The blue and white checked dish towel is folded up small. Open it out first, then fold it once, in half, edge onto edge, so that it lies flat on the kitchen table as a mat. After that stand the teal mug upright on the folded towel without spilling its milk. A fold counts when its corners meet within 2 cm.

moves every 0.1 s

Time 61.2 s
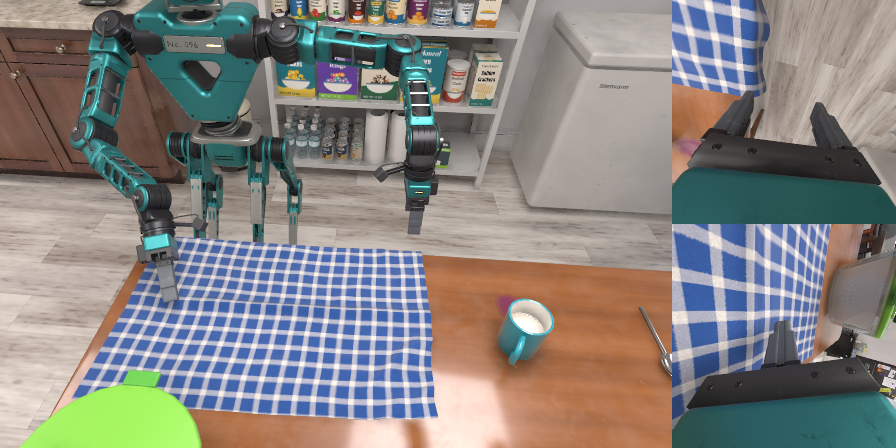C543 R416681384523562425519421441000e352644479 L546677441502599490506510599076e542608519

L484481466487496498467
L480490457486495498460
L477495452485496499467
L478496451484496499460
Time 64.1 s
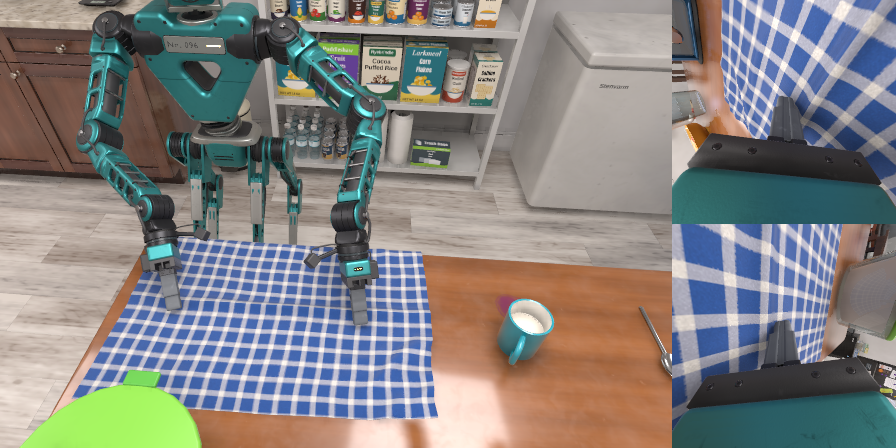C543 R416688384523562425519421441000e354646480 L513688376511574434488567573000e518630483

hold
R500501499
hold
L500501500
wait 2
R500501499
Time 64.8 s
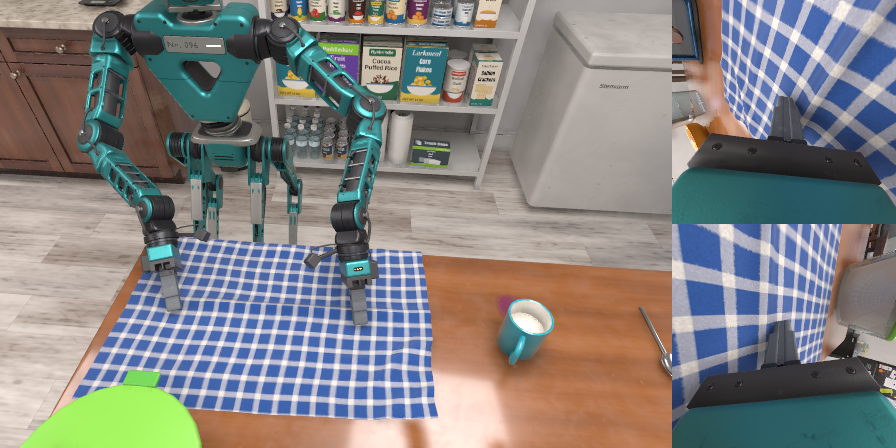C543 R416688384523562425519421441000e354646480 L513688376511574434488567573000e518630483

R501501499 L500501499
R501501499
R500502499
hold
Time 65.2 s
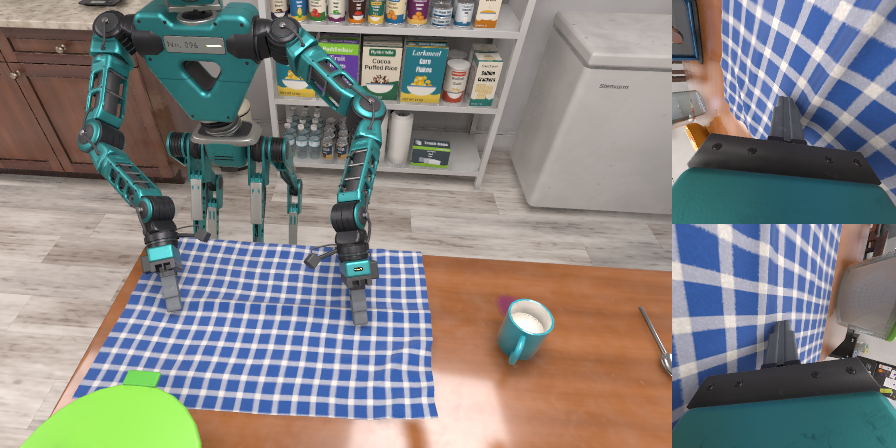C543 R416688383523561424519421442000e355646480 L513688376511574434488567573000e518630483

hold
hold
hold
R500502499
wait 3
R499502495 L499502494
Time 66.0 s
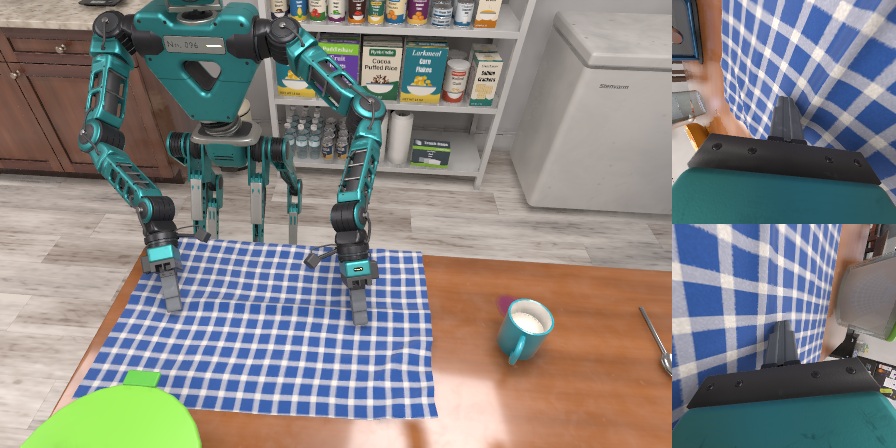C543 R416688383523561424519421442000e355646480 L513688376511574434488567573000e518630483

R499502490 L499502489
R499502488 L498502488
R499502490 L499502489
R499502494 L500502492
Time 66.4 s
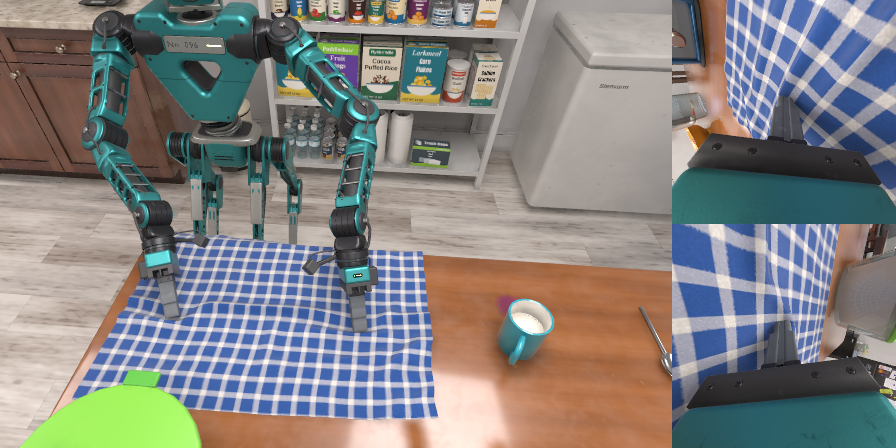C543 R416688379523561425519421442000e359643478 L512688371511574434488567573000e513631479

R499502497
L500502499
hold
hold
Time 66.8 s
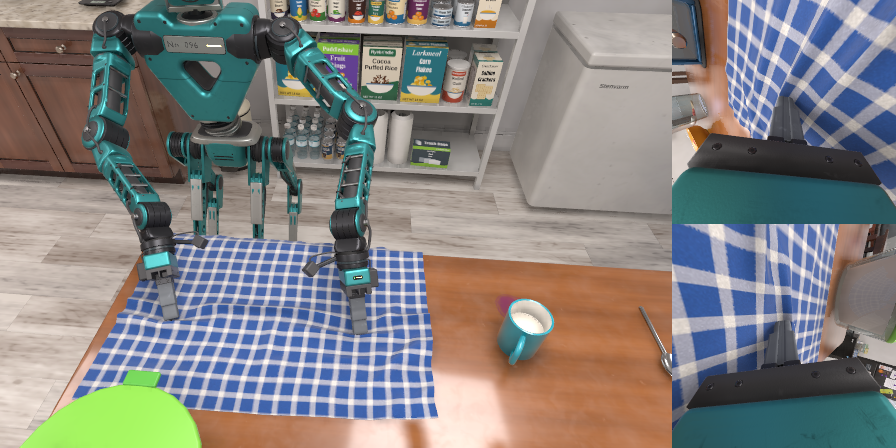C543 R416688378523561425518421441000e359643478 L512688370511574434488567573000e512631478

hold
hold
hold
R500493503 L500492502
R500482507500500500510 L501481506500500500510
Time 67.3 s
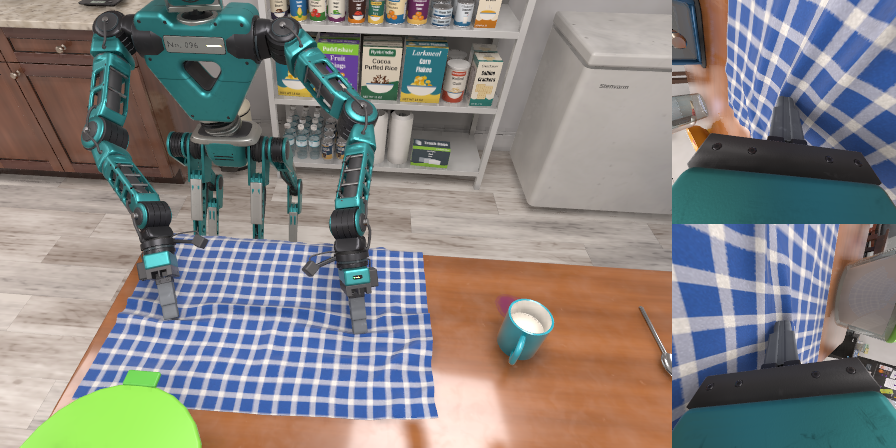C543 R416687379523562425519421441000e358643478 L512687371511574434488567573000e513630479

R499474514499500500507 L505473514498500500507
R496474523499501500514e473504504 L510473522497501500515
R491482536498501500500e465511511 L518482533495503500500
R487490546497501499522e461519520 L524491542493504500517
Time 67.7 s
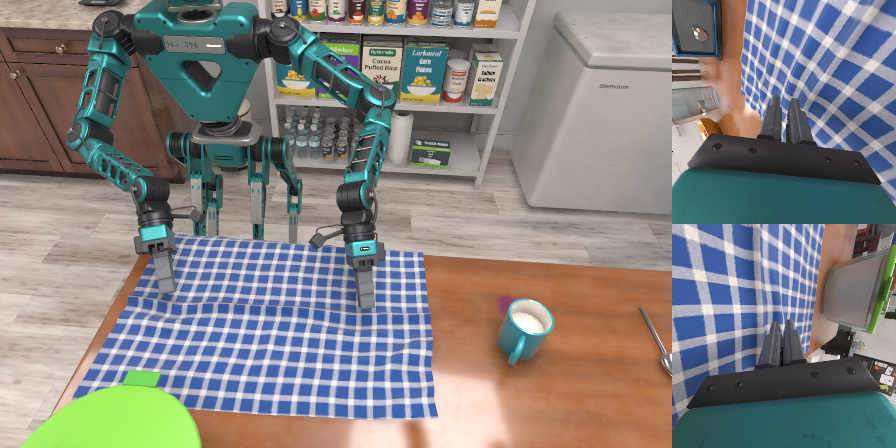C543 R414677389522560423518420443012e346646481 L517677381511571430489570570015e526625490

R485495552496502499500e463522525 L526494547493505500500
R484496553496502499516e466520526 L527495548492505500513
R484496553496502499500e469517527 L527495548492504500500
R486496549496502499513e474514526 L526496545492504500513
